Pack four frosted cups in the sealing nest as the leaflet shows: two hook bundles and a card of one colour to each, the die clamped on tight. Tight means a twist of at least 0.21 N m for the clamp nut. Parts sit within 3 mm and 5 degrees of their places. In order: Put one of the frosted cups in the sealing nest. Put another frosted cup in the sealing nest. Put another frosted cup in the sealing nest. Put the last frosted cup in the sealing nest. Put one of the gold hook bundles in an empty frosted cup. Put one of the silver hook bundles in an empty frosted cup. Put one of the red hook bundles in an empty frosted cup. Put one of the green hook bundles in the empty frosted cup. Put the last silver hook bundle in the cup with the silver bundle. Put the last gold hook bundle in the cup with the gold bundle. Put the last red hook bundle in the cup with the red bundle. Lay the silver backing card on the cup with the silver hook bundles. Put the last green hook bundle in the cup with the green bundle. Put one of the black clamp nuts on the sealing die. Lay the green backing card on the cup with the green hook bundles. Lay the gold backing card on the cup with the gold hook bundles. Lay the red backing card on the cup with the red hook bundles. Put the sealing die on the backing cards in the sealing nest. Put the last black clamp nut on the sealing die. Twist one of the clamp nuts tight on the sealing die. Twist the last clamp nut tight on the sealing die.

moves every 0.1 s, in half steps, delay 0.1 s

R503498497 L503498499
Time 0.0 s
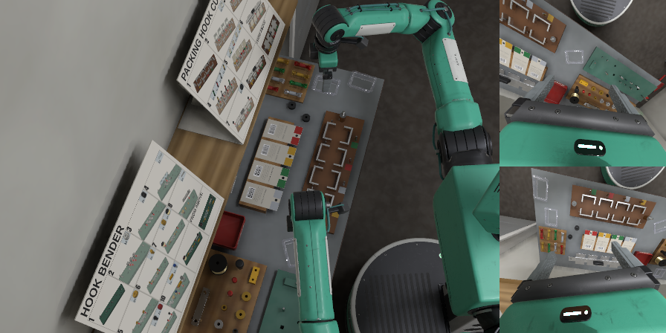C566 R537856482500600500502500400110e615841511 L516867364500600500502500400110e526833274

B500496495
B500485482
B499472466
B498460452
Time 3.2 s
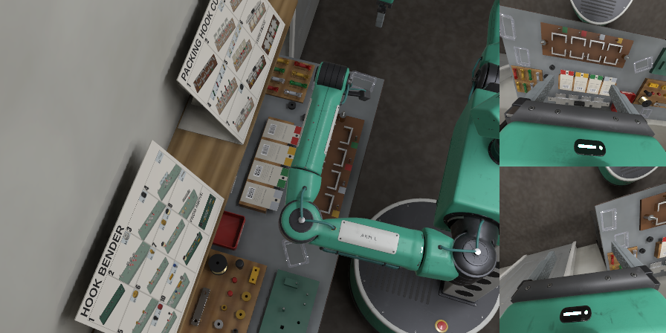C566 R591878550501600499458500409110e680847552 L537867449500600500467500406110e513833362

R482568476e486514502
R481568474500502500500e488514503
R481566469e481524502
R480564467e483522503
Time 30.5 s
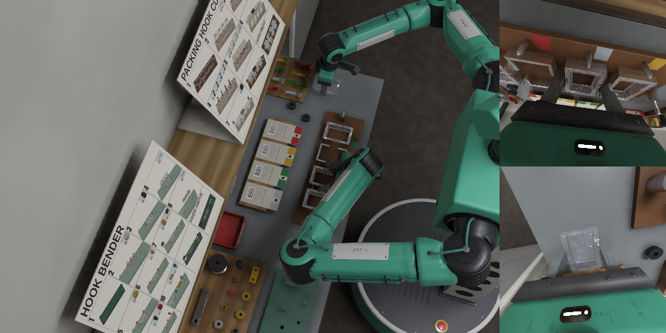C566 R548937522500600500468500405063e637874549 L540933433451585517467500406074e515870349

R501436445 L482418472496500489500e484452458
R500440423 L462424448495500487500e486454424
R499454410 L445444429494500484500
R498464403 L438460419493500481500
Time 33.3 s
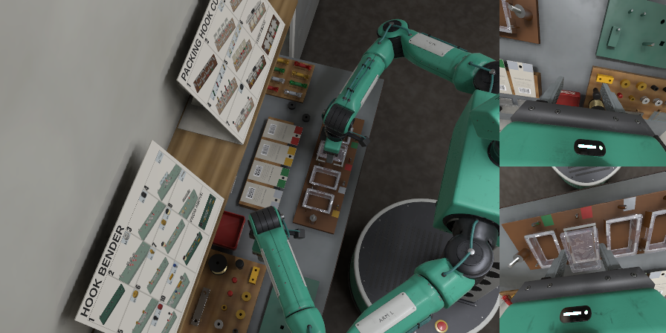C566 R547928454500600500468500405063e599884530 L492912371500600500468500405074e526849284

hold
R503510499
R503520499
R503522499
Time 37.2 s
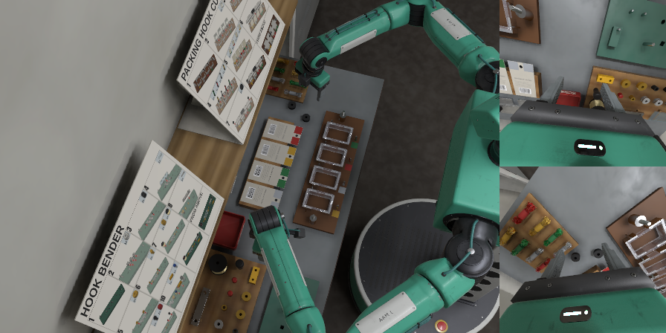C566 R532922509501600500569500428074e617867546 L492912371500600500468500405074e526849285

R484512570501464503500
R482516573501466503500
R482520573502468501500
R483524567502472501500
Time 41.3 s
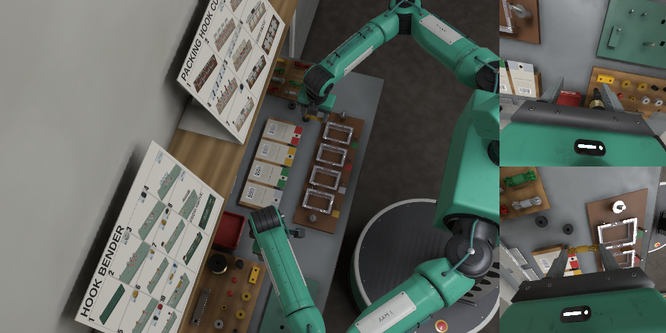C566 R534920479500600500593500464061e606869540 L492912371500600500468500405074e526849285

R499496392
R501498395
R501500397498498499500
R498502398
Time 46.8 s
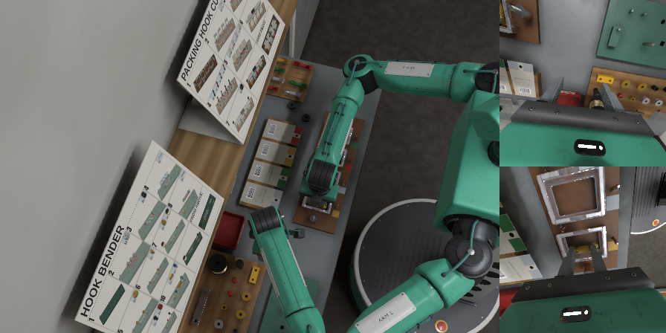C566 R532933412500600500595500468030e570883497 L492912371500600500468501405074e526849285

hold
R502502501500502500500
R503502499
R503502497500498500500
R502504495
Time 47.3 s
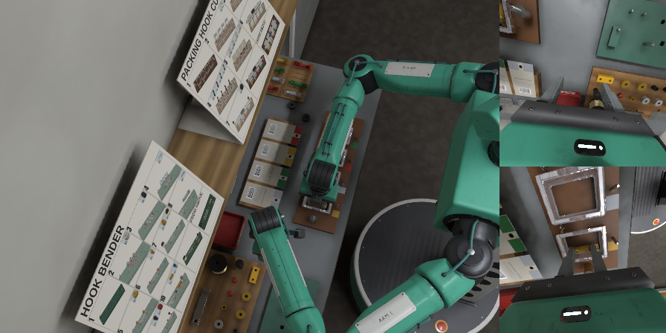C566 R532933412500600500594500467030e570883497 L492912371500600500468500405074e526849285

R502504495
hold
hold
R504498500
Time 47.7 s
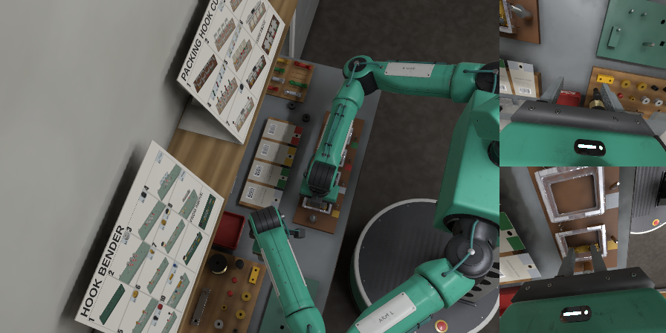C566 R532933411500600501595500468030e570883496 L492912371500600500468500405074e526849285

R504492500
hold
hold
hold
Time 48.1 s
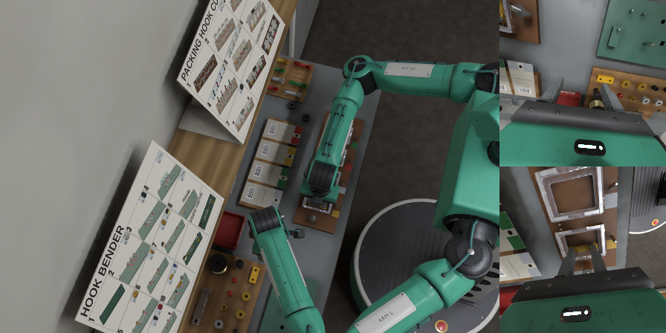C566 R533932411500600500595500468030e570883496 L492912371500600500468501405074e526849285

R502498501500500500540
hold
hold
hold
hold
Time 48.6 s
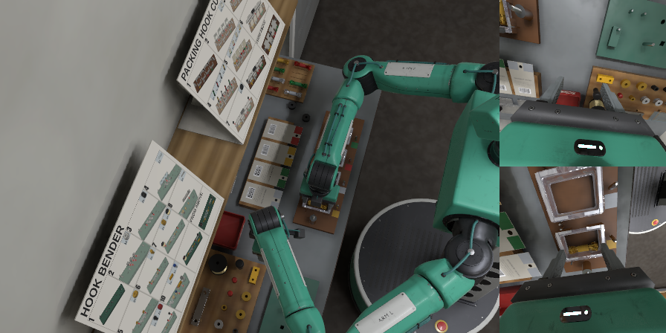C566 R533932411500600500595500468070e570883496 L492912371500600500468501405074e526849285

hold
R500488515
R497478536
R496472562
R495472583
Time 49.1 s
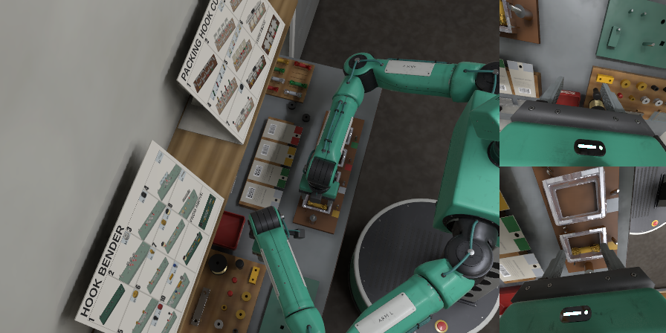C566 R532930415500600501595500468070e571881499 L492912371500600501468501405074e526849285

R492478595499502502500
R490486599
R488488604500502500500e542476567
R486488608
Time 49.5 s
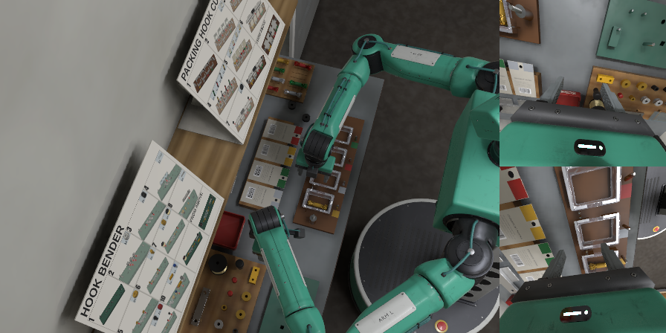C566 R530926434499600500595500468070e578878514 L492912371500600500468501405074e526849285

R487490606
R488492604500502500500
R486494603500504500500
R488500604
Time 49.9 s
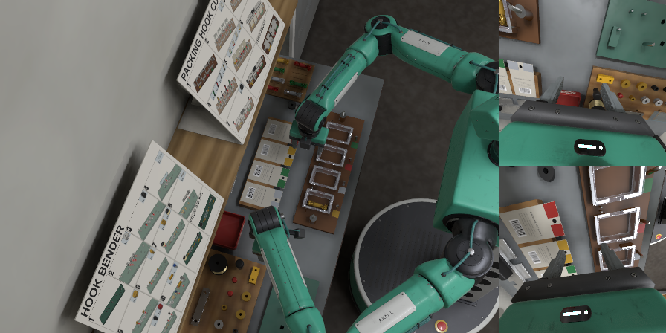C566 R526924457500600500594500467070e588873527 L492912371500600500468501405074e526849285

R488502604
R488502604502502501500
R490504603e535482529
R491508606500502500500
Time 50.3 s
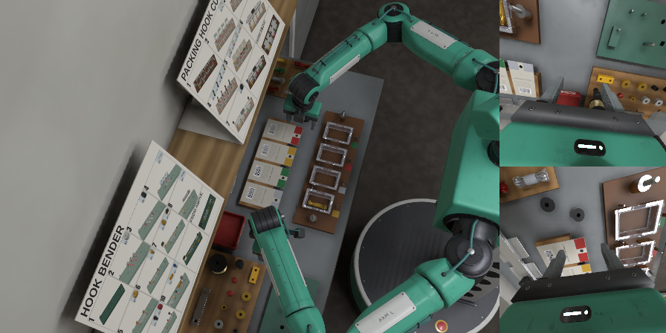C566 R523924480500600500594500465070e598870535 L492912371500600500468500405074e526849285

R490510605500502500500
R489514601
R492518591502502501500
R494520576
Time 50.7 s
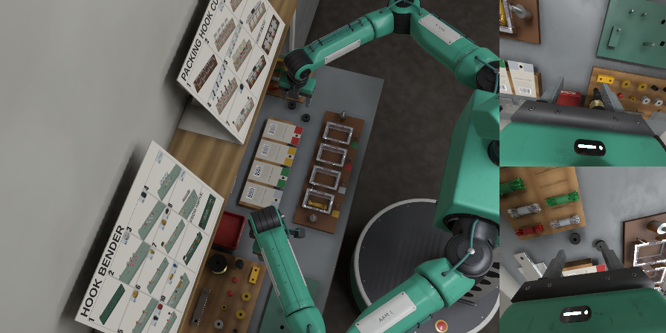C566 R520927503500600500593500464070e605868541 L492912371500600500468500405074e526849285

R497518551
R498514530
R499508513
R501504503
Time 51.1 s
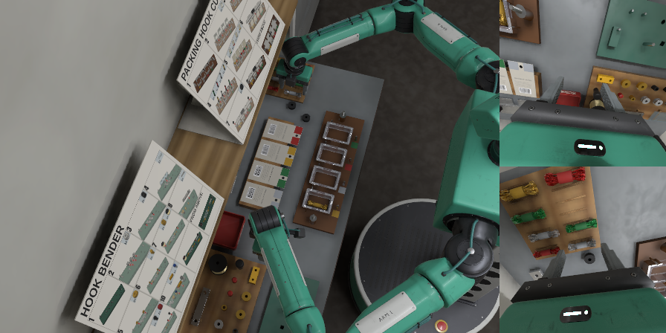C566 R519931515500600500593500463070e608868542 L492912371500600500468500405074e526849285

hold
hold
hold
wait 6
R501504494500498500500
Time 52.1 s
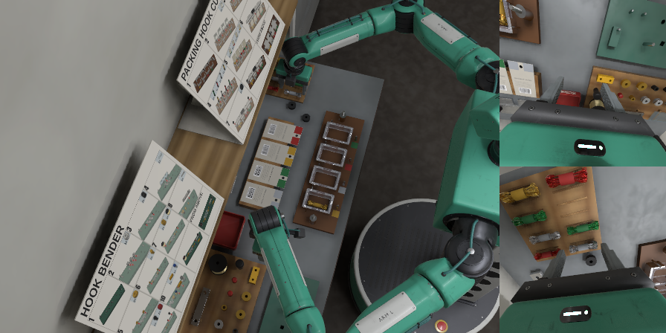C566 R518932516500600500593500463070e608869542 L492912371500600500468500405074e526849285

R500510491500496500500
R500516496500496500500
R500516500
hold
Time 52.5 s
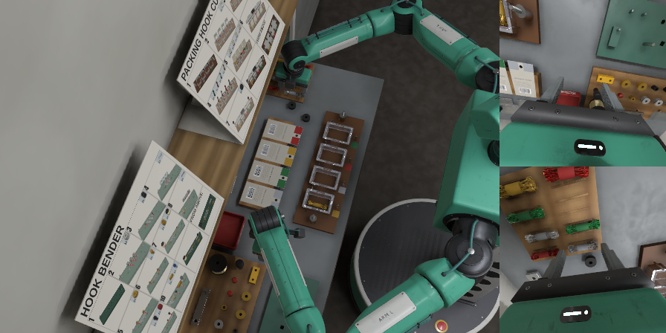C566 R518935515500600500594500466070e607870541 L492912371500600500468500405074e526849285

R503502499
hold
hold
R501498498500500500489
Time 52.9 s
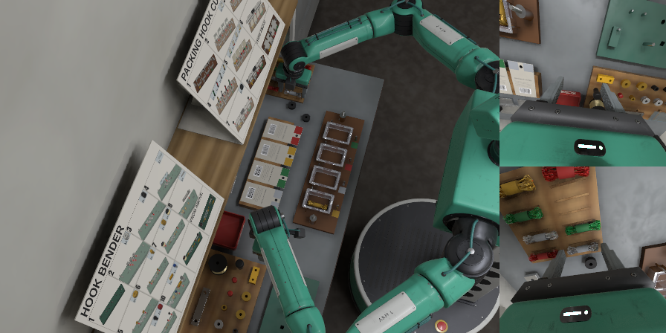C566 R518936515500600500594500466070e607870541 L492912371500600500468500405074e526849285

hold
hold
R502498501
R502498501500500500497
hold
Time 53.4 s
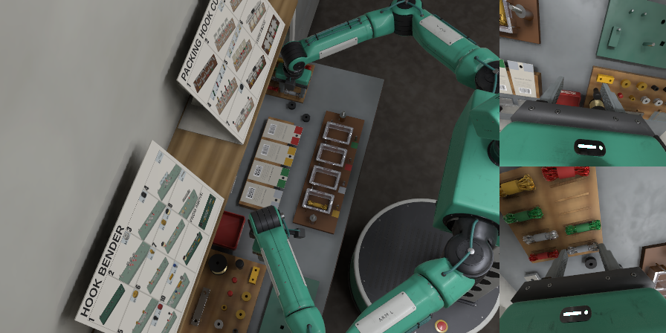C566 R518936515500600500594500466061e607870541 L492912371500600500468500405074e526849285

hold
R502480495
R505462485
R511454461e495482502
R518454436e491484500
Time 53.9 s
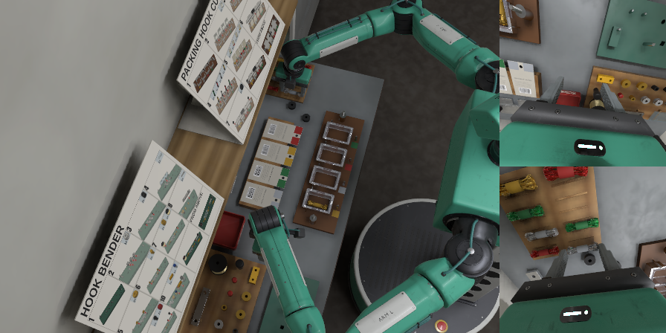C566 R518932514500600500594500466061e607869541 L492912371500600500468500405074e526849285

R523462416e487496494
R525472406e481502489
R528480401498498499500e474506484
R528484399e473506483
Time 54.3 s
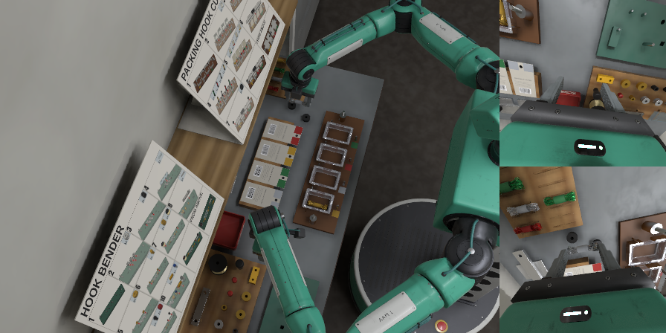C566 R523924497500600501594500466061e605867541 L492912371500600500468500405074e526849285

R528486401
R526488400
R526494400500498500500
R525498402
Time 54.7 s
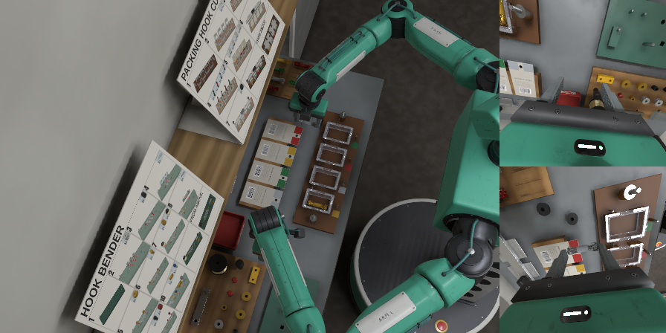C566 R529921475500600500594500466061e599869536 L492912371500600500468500405074e526849285

R525500402
R526502400
R527506402
R526510404
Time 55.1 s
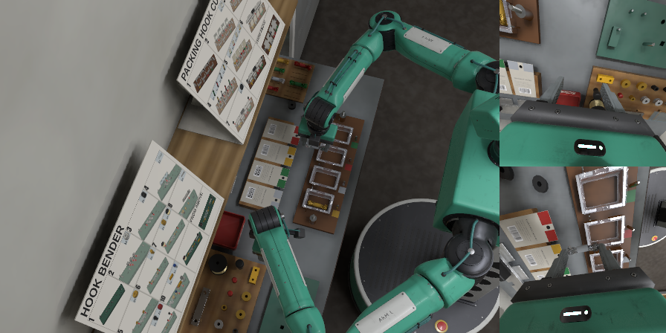C566 R534921453500600500594500467061e589873527 L492912371500600500468500405074e526849285

R523516416
R518520431
R514520456
R509518476
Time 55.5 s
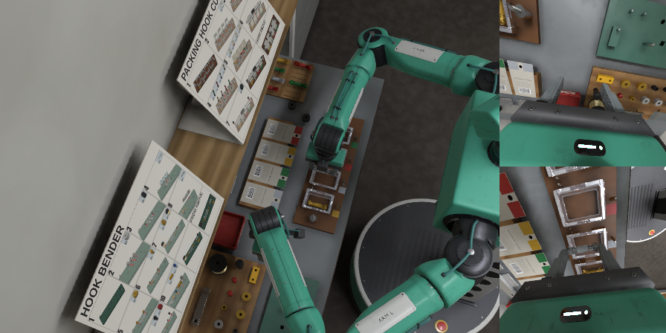C566 R539925434500600500594500467061e581878516 L492912371500600500468500405074e526849285

R505510489
R502504496
hold
R501500503500498500500
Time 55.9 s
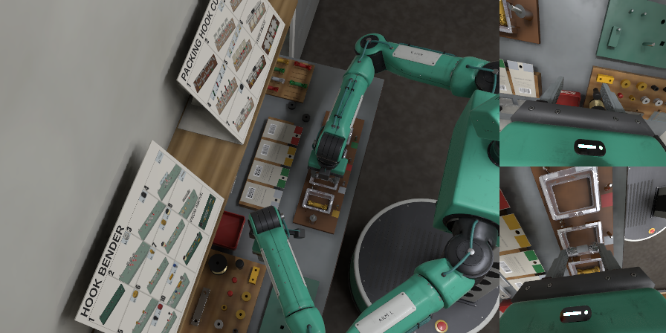C566 R539928431500600500594500467061e580880514 L492912371500600500468500405074e526849285

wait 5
R504498502
hold
hold
hold
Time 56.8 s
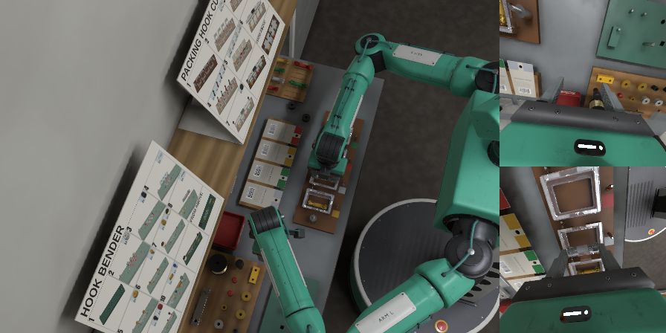C566 R539928431500600500595500468061e580880514 L492912371500600500468501405074e526849285

R502510501
R502520501e502504501
R502522501
R500516500
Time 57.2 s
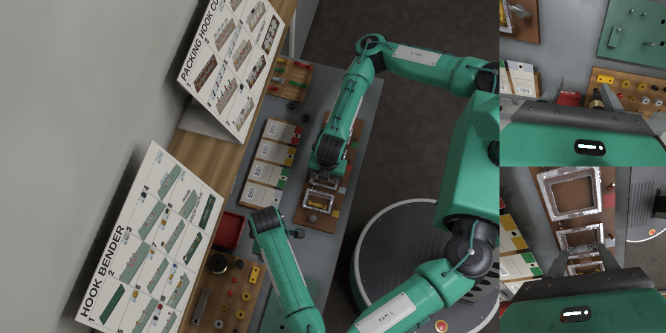C566 R539931431500600500595500468061e580881514 L492912371500600500468500405074e526849285

R502508501
R502502501
hold
hold
R502498501500500500508
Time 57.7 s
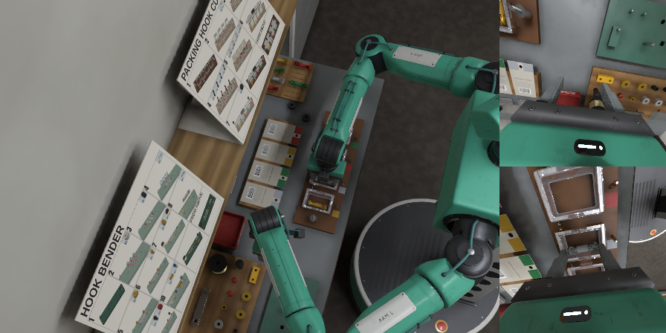C566 R539933431500600500595500468061e580882514 L492912371500600500468501405074e526849285

hold
hold
hold
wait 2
R501488516
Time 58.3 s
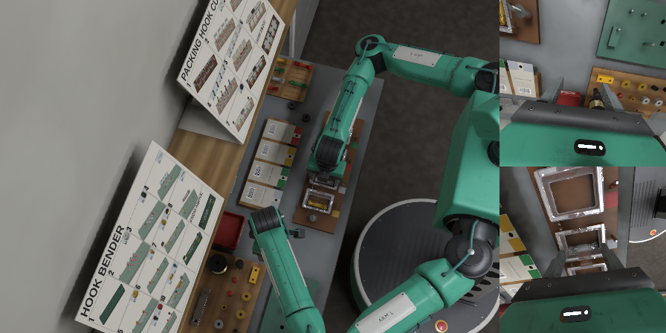C566 R539933431500600500595500468069e580882514 L492912371500600500468501405074e526849285

R499476537
R496472566499502502500
R494474590
R495478603500502500500
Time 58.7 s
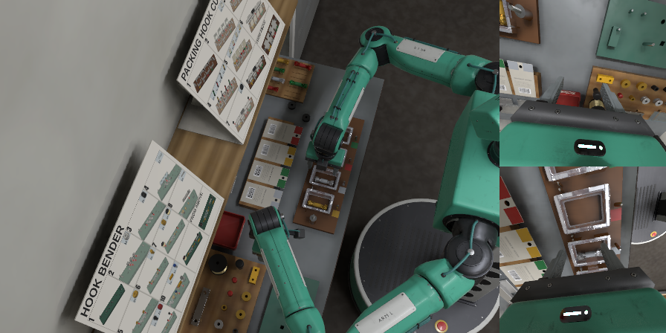C566 R538929439500600500594500467069e584879520 L492912371500600501468501405074e526849285

R492482609
R491486612500502500500
R490488614
R491490612500504500500e554472545
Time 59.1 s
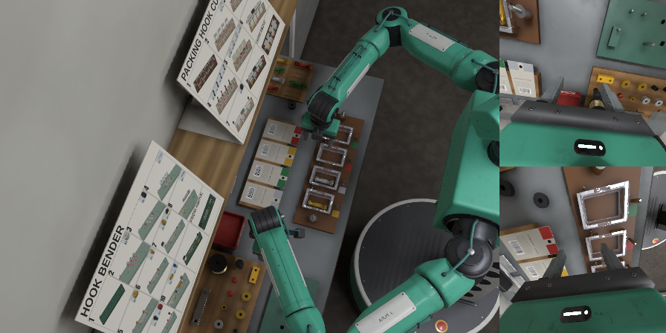C566 R536925465500600500594500466069e596873533 L492912371500600500468501405074e526849285

R493492611
R494494609
R497498608500502500500
R494500609502504501500
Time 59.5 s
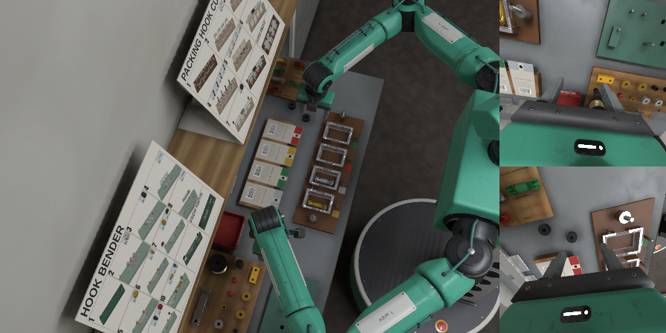C566 R534924490500600500593500464069e609868542 L492912371500600500468500405074e526849285

R492502609502504501500
R492502610
R493504611500502500500e525484513
R492510610
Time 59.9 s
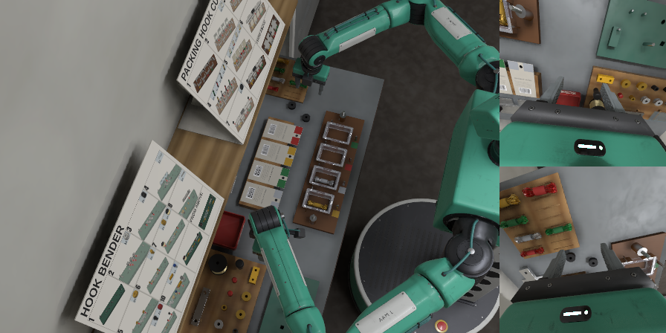C566 R531925514500600500593500462069e618865547 L492912371500600500468500405074e526849285

R491514608502502501500
R488518598502504501500
R490520585
R494520557
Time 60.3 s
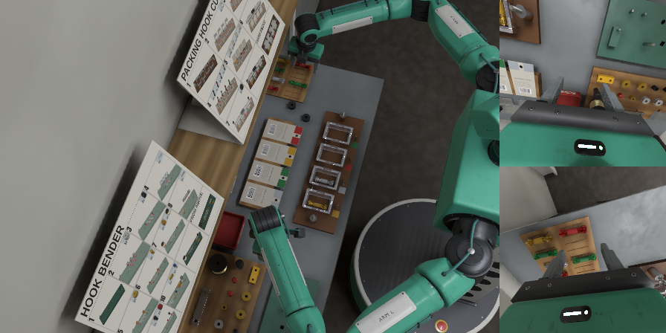C566 R529928537500600500592500460069e621864549 L492912372500600500468500405074e526849285

R499516532
R501510512
R503504503
hold
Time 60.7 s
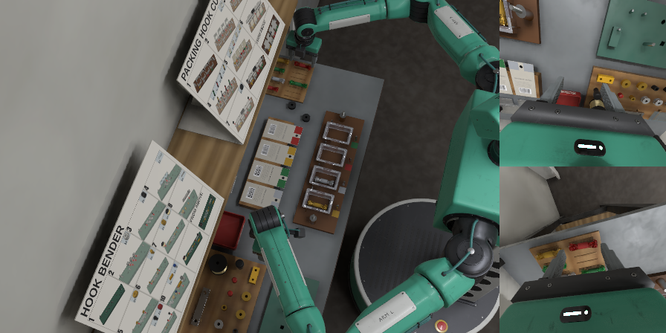C566 R528932543500600500592500460069e621865548 L492912372500600500468500405074e526849285

hold
hold
R501498498
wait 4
R502498496
hold
hold
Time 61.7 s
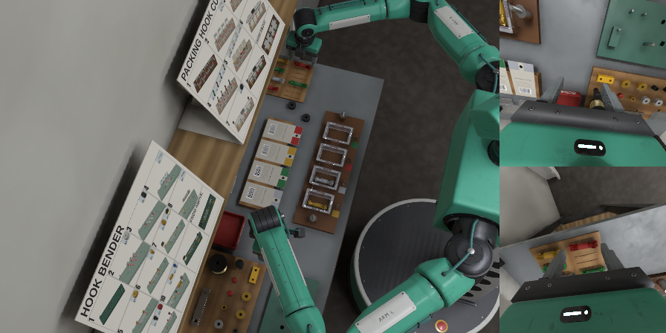C566 R528932543500600500592500460069e621865548 L492912372500600500468500405074e526849285

hold
R503504497
R503512497500498500500
R503516499
R501514498
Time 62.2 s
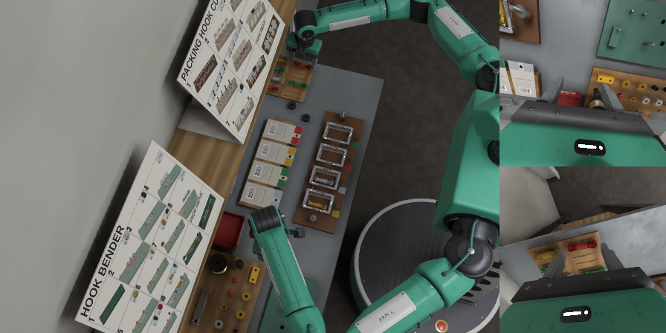C566 R528933543500600500592500461069e621866548 L492912371500600500468500405074e526849285

R501508498
hold
hold
hold
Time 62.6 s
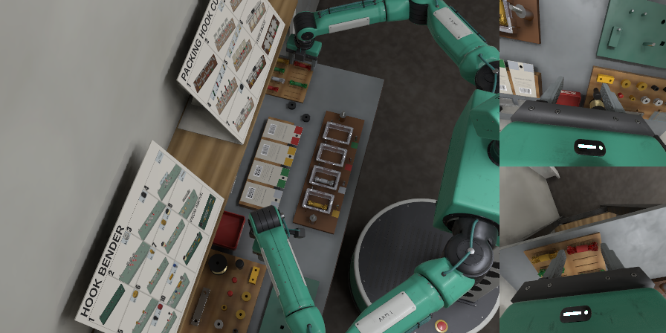C566 R528936543500600500592500461069e621867548 L492912372500600500468500405074e526849285

R503498499500500500489
hold
hold
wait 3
R504484486
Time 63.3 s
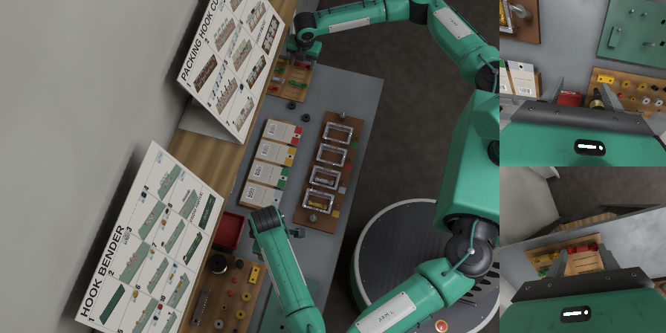C566 R528936543500600500592500461061e621867548 L492912372500600500468500405074e526849285

R507470470
R512464444500498500500e503488503
R517466420e501488503
R520468403500498500500
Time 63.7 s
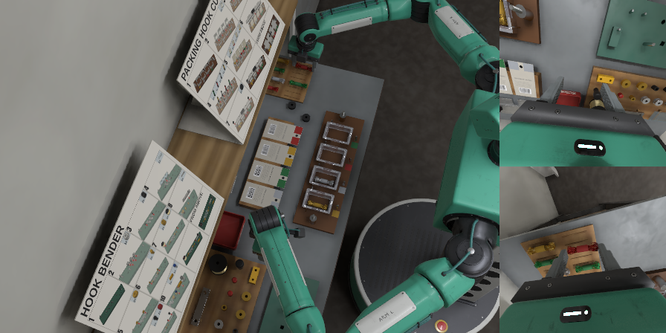C566 R530931536500600500592500462061e622865549 L492912372500600500468500405074e526849285

R521472395
R521480395500498500500
R520484397
R521484395498496499500
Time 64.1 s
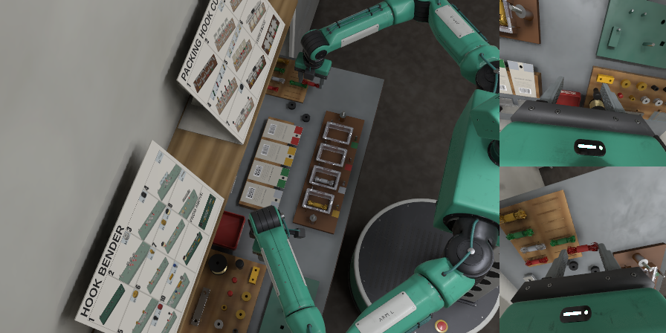C566 R534926517500600501593501463061e621865548 L492912371500600500468500405074e526849285

R522484394e466506487
R520486393498496499500e459504484
R519490395
R519496396500498500500
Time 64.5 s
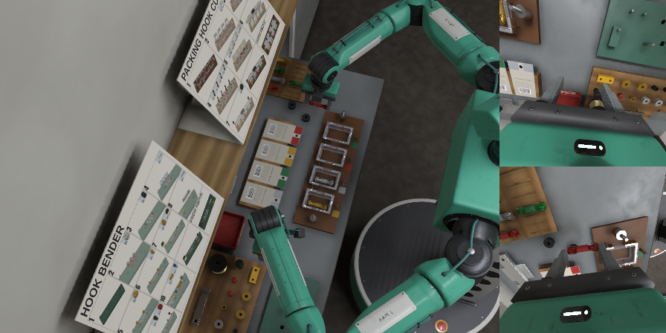C566 R539923492500600500594500465061e615866546 L492912371500600500468500405074e526849285

R520500397500498500500
R521504395500496500500
R520508397
R517512409
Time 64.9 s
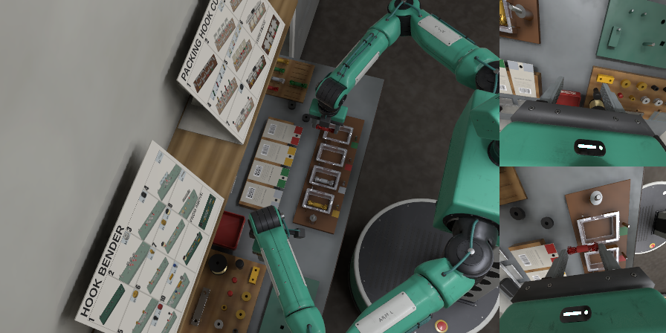C566 R542922472500600501594501466061e604870539 L492912371500600500468500405074e526849285

R515518423498498499500
R511520446
R508518468
R504512486
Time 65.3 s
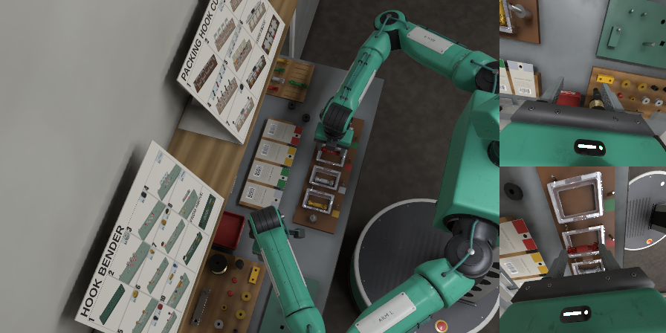C566 R546927452500600500595500468061e595876531 L492912371500600500468500405074e526849285

hold
R502500501
hold
hold
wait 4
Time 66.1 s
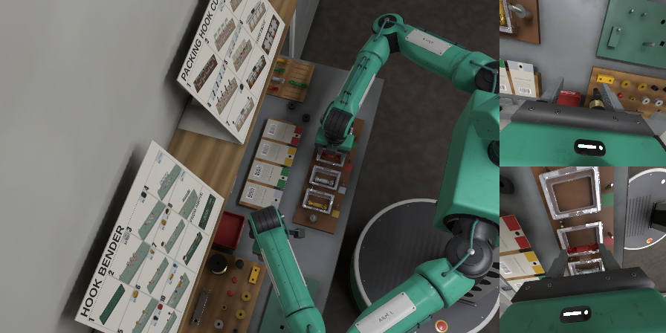C566 R546928450500600500595500468061e594877530 L492912371500600500468500405074e526849285

R501500503
hold
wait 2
R502508501
R502518501
